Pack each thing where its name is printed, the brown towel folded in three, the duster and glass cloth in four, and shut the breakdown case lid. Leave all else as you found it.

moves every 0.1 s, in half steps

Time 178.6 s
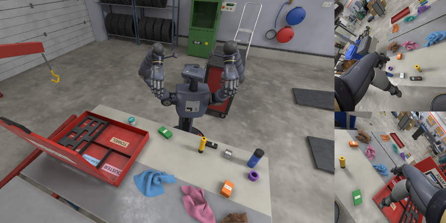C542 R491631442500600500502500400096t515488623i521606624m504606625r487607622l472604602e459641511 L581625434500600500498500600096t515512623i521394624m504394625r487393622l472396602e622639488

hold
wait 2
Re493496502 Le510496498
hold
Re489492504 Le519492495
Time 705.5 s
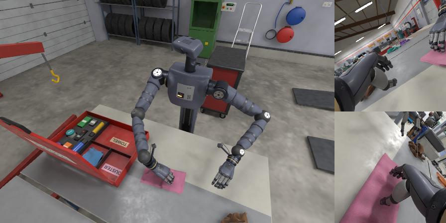C542 R497740362502600499596497471084t515497624i521596626m504596626r487597622l473595607e452683441 L570724346455581462544557569035t515478624i521428625m504428625r487428622l472425610e659680435

R500504500
R500504500
R500504500
R500504500
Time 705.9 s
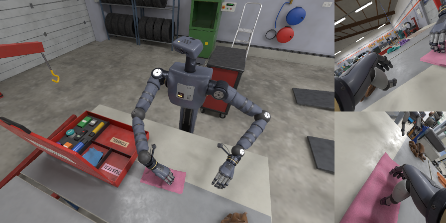C542 R497741362502600499596497471084t515497624i521596626m504596626r487597622l473595607e452683441 L570724346455581462544557569035t515478624i521428625m504428625r487428622l472425610e659680435

R499504502
R499504502
R500506500
R500506500
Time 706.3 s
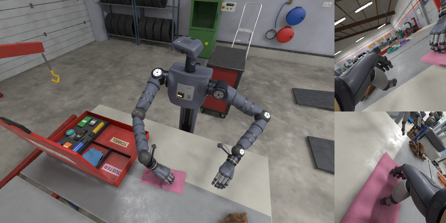C542 R497742362502600499596497471085t514497624i521596626m504596626r487597622l473595607e453683441 L570724346455581462544557569035t515478624i521428625m504428625r487428622l472425610e659680435

R500500500
R497500500t501501500
hold
hold
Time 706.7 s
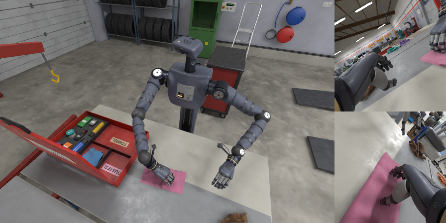C542 R497742362502600499596498471084t515497624i521596626m504596626r487597622l473595607e453683441 L570724346455581462544557569035t515478624i521428625m504428625r487428622l472425610e659680435

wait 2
Rt501500500
R500504500
R500506500
R500508500
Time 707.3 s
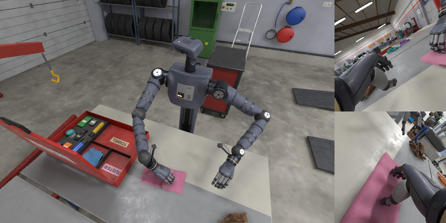C542 R497742362502600499596498471085t515497624i521596626m504596626r487597622l473595607e453683441 L571724347455581462544557569035t515478624i521428625m504428625r487428622l472425610e659680435

hold
R499510502
Rt501504501i500499500m500498500r500498500l499500500
Rt500508501m500499500r500495500l499498501
Rt501517502i499494501m500497500
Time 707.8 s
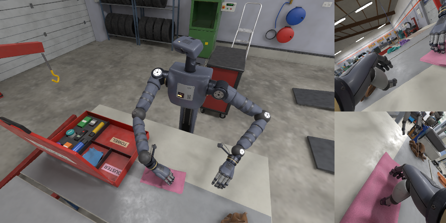C542 R497742362502600499596498471083t515497624i521595626m504596625r487593622l472593608e453683441 L571724347455581462544557569035t515478624i521428625m504428625r487428622l472425610e659680435

Rt501525501i499490501m500494500
Rt501525500
Rt501521499i500493500m500496500r500498500l500499500
Rt502516497i500493499m500494499r500495500l501495501
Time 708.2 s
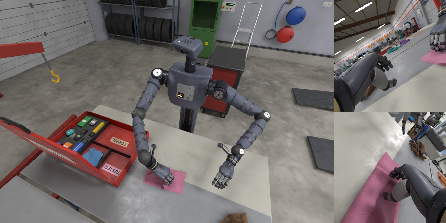C542 R497741362501600499596498471054t515518625i520585627m504589625r487591622l472592608e453683441 L570723347455581462544557569035t515478624i521428625m504428625r487428622l472425610e659680434

Rt501510498i500493499m500492500r500490500l500491501
R500510500t501505499m500492500r500490500
Rt500498500i500498499m500496500r500494500l500495501
Rt500490501i500502500m500501500r500501500l500501501
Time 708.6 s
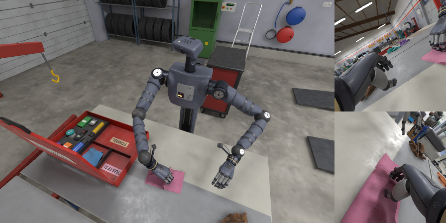C542 R497742362502600499596498471042t516524623i520580625m504582625r487581622l472584609e453683441 L571724347455581462544557569035t515478624i521428625m504428625r487428622l472425610e659680435

Rt499484501i501506500m500504500r500505500l501502501
Rt500483501i501506500m500504500r500506500l500504500
Rt500483501i500505500l500503499
Rt500486501i500502500
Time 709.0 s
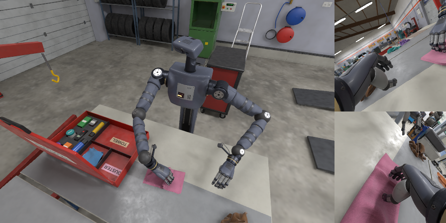C542 R497742361502600499596498471060t515511624i521586626m504586625r487587622l472588610e453683441 L571724347455581462544557569035t515478624i521428625m504428625r487428622l472425610e659680435

Rt500489500l500502499
Rl499504499
hold
Rt501503501i500499500m500499500r500495500l500498499
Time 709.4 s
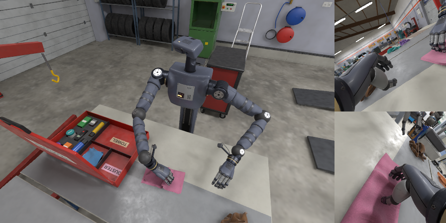C542 R497742361502600499596498471069t514502624i521587626m504586625r487587622l472589609e453683441 L571724347455581462544557569035t515478624i521428625m504428625r487428622l472425610e659680435

Rt501514501i500495500m500497500r500494500l500495500
Rt501522500i500491500m500495500
Rt502525498i500490499m500494499
Rt502523497i500490499m500493499r500496500l500496500
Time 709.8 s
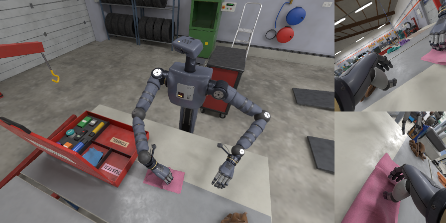C542 R497742362501600499596498471042t515522624i521577625m504580624r487581622l472583609e453683441 L570723347455581462544557569035t515478624i521428625m504428625r487428622l472425610e659680434

Rt501515497i500491499m500492499r500493500l500495500
R502506501t500505499i500496500m500495500r500495500l500495500
Rt500493501i500502500m500501501r501500500l500499500
Rt499485502i500507500m500505501r500505500l500504500
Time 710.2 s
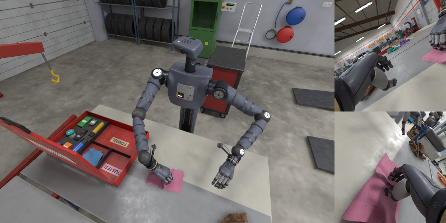C542 R497742362502600499596497471032t516527623i521574625m504576625r488577622l472579609e453683441 L570724346455581462544557569035t515478624i521428625m504428625r487428622l472425610e659680434

Rt499484502i500508501m500506501
Rt500484502i500506501
Rt500487501i500502500
R497508500t500489501
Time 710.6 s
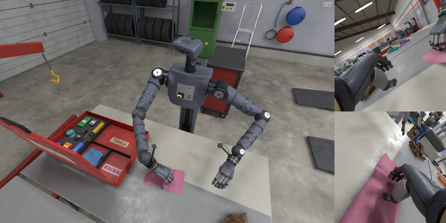C542 R497742362502600499596497471052t515513624i521580625m504581625r487581622l472583609e453683441 L571724347455581462544557569035t515478624i521428625m504428625r487428622l472425610e659680435

Rt500497501i500498500m500497500r500497500l500498500
Rt501508500i500497500m500498500r500495500l500494500
Rt501519497i500493499m500496499r500495500
R497508500t500504500i500498500m500499500r501500500l501500500
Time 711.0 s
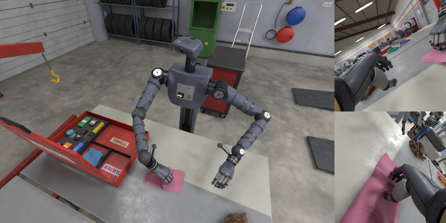C542 R497742362502600499596498471040t515521624i521575625m504577625r487576622l472577609e453683441 L570723347455581462544557569035t515478624i521428625m504428625r487428622l472425610e659680434

R500506500t501506499i500495500m500496500r500495500l500495500
Rt501509498i500492499m500493499r500493500l500494500
Rt501510498l500493500
Ri500494499m500495499r500495500l500496500
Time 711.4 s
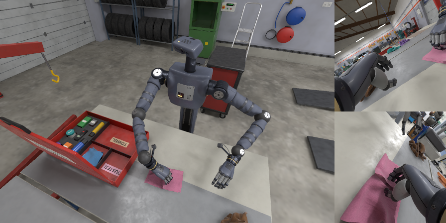C542 R497742362502600499596498471026t516529622i521568624m504571624r487570622l472572610e453683441 L570724346455581462544557569035t515478624i521428625m504428625r487428622l472425610e659680434

Rt500502500i500498500m500497500r500496500l500496500
R500504500t500498501
Rt499496502i500500501m500499501r500497500l500497500
R500506500r500497500l500497500
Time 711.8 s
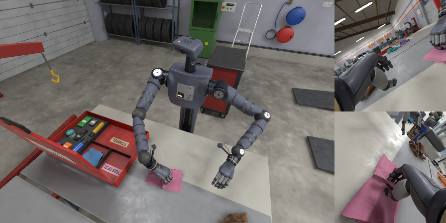C542 R497742362502600499596497471024t516529623i521567625m504569625r487566622l472568610e453683441 L571723347455581462544557569035t515478624i521428625m504428625r487428622l472425610e659680434

hold
Rt499496501i500501500r500500499l501500500
R499506502t499495501i500503500m500502500r500504500l500504500
Rt499494501i500504500m500503500r500507500l500507500
R497506500t500494501r500506500l500506500
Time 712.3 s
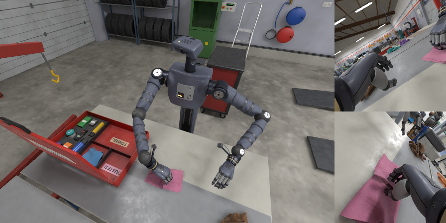C542 R497742362502600499596497471026t515528623i521569625m504569625r487567621l472569610e453683441 L571724347455581462544557569035t515478624i521428625m504428625r487428622l472425610e659680435

Rt500493501
Rt500497501i500499500m500498500r500498500l500499500
Rt500503500m500499500r500495500l500496500
Rt501513497i500494499m500497499
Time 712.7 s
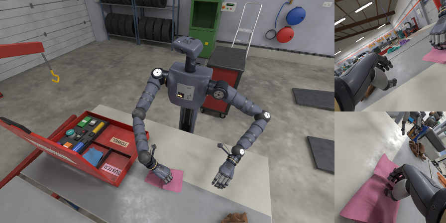C542 R497742362502600499596498471027t515528624i521570625m504570625r487568621l472570610e453683441 L571724347455581462544557569035t515478624i521428625m504428625r487428622l472425610e659680435

Rt502521494i500490498m500495499l500497500
Rt502519494i500490498m500495499r500498500l500498500
Ri500492498m500495499r500498500l500497500
Rt500507498i499493499m500496500r500497500l500496500
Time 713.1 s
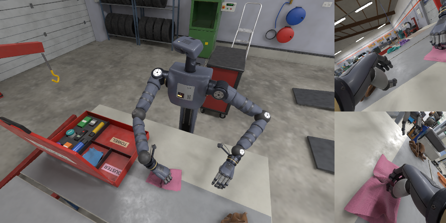C542 R497742362503600499596497471005t517544619i521563624m504564624r487565621l472567610e453684441 L571724346455581462544557569035t515478624i521428625m504428625r487428622l472425610e659680434

R499504502t500505499i499494499r500497500
Rt500503500i500496499r500497500l500497500
Rt500500501i500497500r500497500l500497500
Rt499497501i500498500r500497500
Rt499495502i500499501m500500501
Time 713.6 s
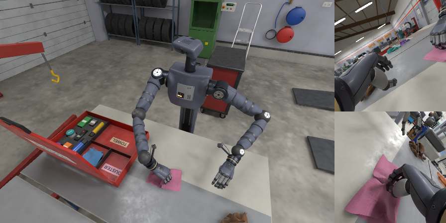C542 R497742362503600499596497471005t516542621i521562624m504562624r487561621l472563610e453684441 L571724346455581462544557569035t515478624i521428625m504428625r487428622l472425610e659680435

Rt499495502l500499500
Rt499496502i500501501m500501501r500499500
Ri500501500r500498500l500498500
Rt500497501
Rm500500501
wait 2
Rt500502500i500498500m500499500
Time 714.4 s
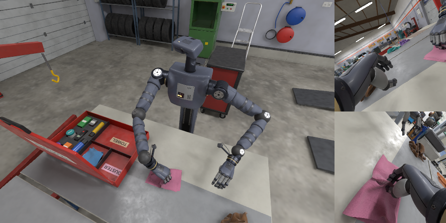C542 R497742362503600499596497471009t516538623i521562625m504562625r487558622l472560610e453684441 L571724347455581462544557569035t515478624i521428625m504428625r487428622l472425610e659680435

R497504500t501509497i500494499m500497499
Rt502516494i500490497m500495498r500499500
Rt501516494l500499500
Rr500498500
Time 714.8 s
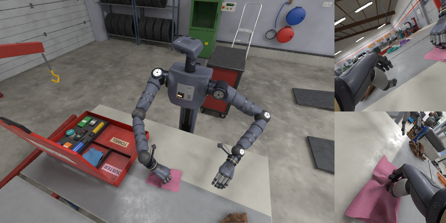C542 R497742362503600499596497471003t516542622i521560624m504559624r487558622l472560610e453684441 L570724346455581462544557569035t515478624i521428625m504428625r487428622l472425610e659680435

Ri499491497m500497499
Rt501514494m500496499l500499500
R500502500
hold
Ri500490497
hold
Rl501499500
Rt501514494r500498500
hold
R499498502
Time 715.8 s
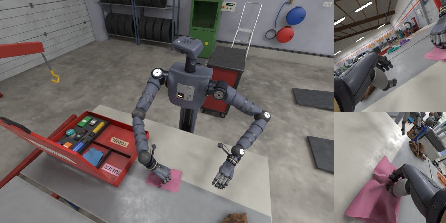C542 R497742362503600499596497471002t516542622i521560625m504559624r487556622l473558610e453684441 L570724346455581462544557569035t515478624i521428625m504428625r487428622l472425610e659680435

R499494502
R498490499m501496498
R501484498t501515494
R500480500
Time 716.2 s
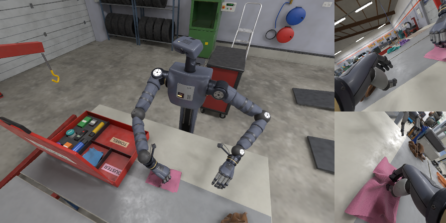C542 R497740362503600499596497471002t516542622i521560625m504558624r487556622l473557610e452683441 L570724346455581462544557569035t515478624i521428625m504428625r487428622l472425610e659680434

R500478500
R500474500
R500472500m500496499
R500472500
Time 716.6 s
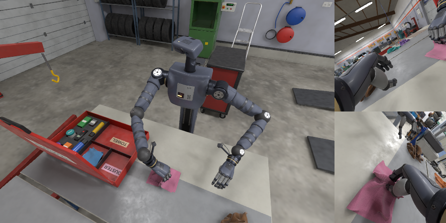C542 R497735362502600499596497471002t516543622i521560625m504558624r487556622l473557610e450681441 L570724346455581462544557569035t515478624i521428625m504428625r487428622l472425610e659680434

R500472500i500489497l500499500
R500470500
R499476502
R499482502t501516493i499489496m500496498r500498500
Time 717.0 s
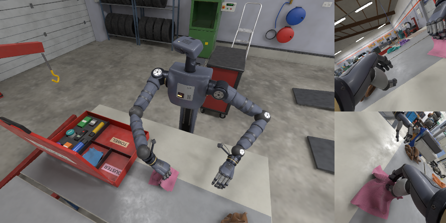C542 R497728362502600499596497471002t516542623i521559625m504558625r487556622l473557610e449679441 L570724346455581462544557569035t515478624i521428625m504428625r487428622l472425610e659680435

R502490501
hold
R500500500
hold
hold
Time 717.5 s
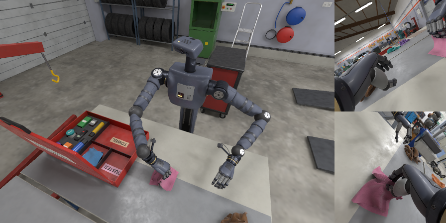C542 R497727362503600499596497471002t516542623i520559625m504558624r487555622l473557610e448678441 L570724346455581462544557569035t515478624i521428625m504428625r487428622l472425610e659680435

hold
R500498500
R500496500
R500490500
R499482502
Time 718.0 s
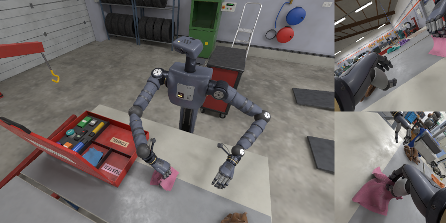C542 R497726362503600499596497471002t516542623i520559625m504558624r487555622l473557610e448678441 L570724346455581462544557569035t515478624i521428625m504428625r487428622l472425610e659680435

R497474503
R497466503
R497458503
R496454505e486476499
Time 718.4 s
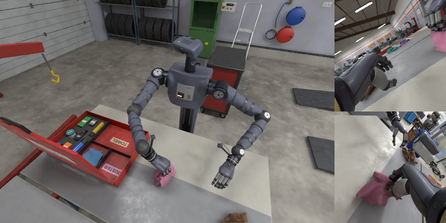C542 R497719362503600499596497471002t516542623i520559625m504558624r487555622l473557610e446675441 L570724346455581462544557569035t515478624i521428625m504428625r487428622l472425610e659680435

R496452505e486472499
R495454506502502501500
R491454508502504501500
R484456513500510500500
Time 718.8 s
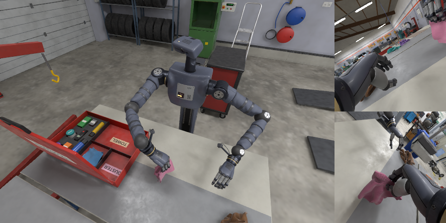C542 R495708364502600499595498469002t516542623i520559625m504558624r487555622l473557610e443670441 L571724346455581462544557569035t515478624i521428625m504428625r487428622l472425610e659680435

R479456516500514500500
R470460522502520501500
R466462526503524500500
R463462527503526500500
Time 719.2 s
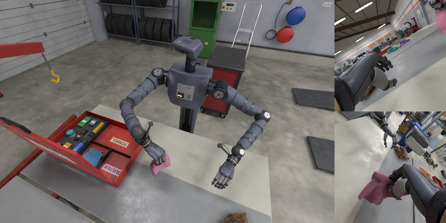C542 R488699369501600500589499454002t516542623i520559625m504558624r487555622l473557610e434667446 L570724346455581462544557569035t515478624i521428625m504428625r487428622l472425610e659680435

R462462528502526501500
R461464530500526503500
R461466530502528501500e456476539
R459472529502530501500e459482541
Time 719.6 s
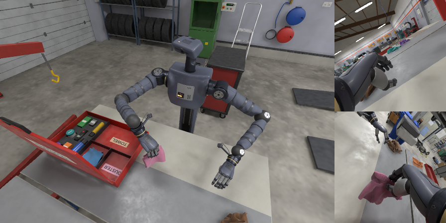C542 R480691375500600500577500437002t516542623i520559625m504558624r487555622l473557610e425664455 L570724346455581462544557569035t515478624i521428625m504428625r487428622l472425610e659680435

R458478530502530501500e462490544
R456484532500530500500e464490545
R456490532500532500500
R456496532502534501500
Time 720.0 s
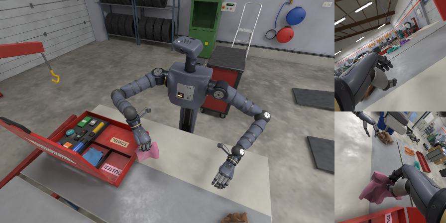C542 R470688382500600500560500420002t515542623i520559625m504558624r487555622l473557610e416661465 L570724346455581462544557569035t515478624i521428625m504428625r487428622l472425610e659680434

R455498533502534501500
R455500533500534500500
R455500533500534500500
R454500535500534500500
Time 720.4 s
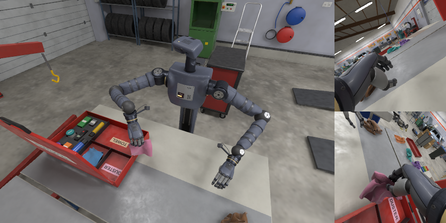C542 R460688389500600500537500407002t515542623i520559625m504558624r487555622l473557610e411661475 L570724346455581462544557569035t515478624i521428625m504428625r487428622l472425610e659680435

R454500535500534500500
R455500533502534501500
R455500533502534501500
R456500532500532500500
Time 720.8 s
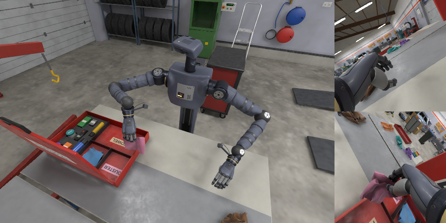C542 R450688397500600500512500401002t515542623i520560625m504558624r487555622l473557610e407660486 L570724346455581462544557569035t515478624i521428625m504428625r487428622l472425610e659680435

R458502533500530500500
R459506531500530500500
R462510528502528501500e491490537
R464512525502524501500
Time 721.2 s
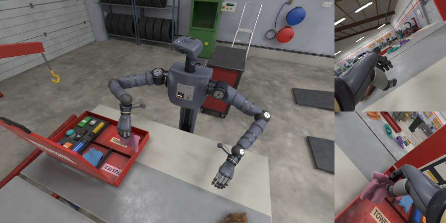C542 R443690403500600500493500400002t515542623i520560625m504558624r487555622l473557610e404658495 L570724346455581462544557569035t515478624i521428625m504428625r487428622l472425610e659680435

R467514525500522500500
R467518525500522500500
R468518523500522500500
R470518522502522501500
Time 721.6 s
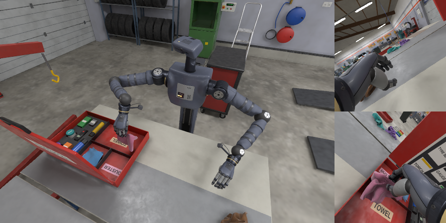C542 R436693408500600500476500403002t514542623i521560625m504558624r487555622l473557610e403658502 L570724346455581462544557569035t515478624i521428625m504428625r487428622l472425610e659680435

R472516521502520501500
R475514518500516500500
R480512515500512500500
R487508510500508500500
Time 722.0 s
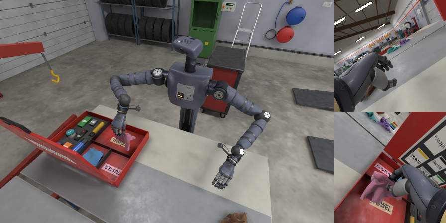C542 R430697412500600500463500407002t514542623i521560625m504558624r487555623l473557610e403658507 L570724346455581462544557569035t515478624i521428625m504428625r487428622l472425610e659680435

R492504507500506500500
hold
hold
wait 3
R502504501
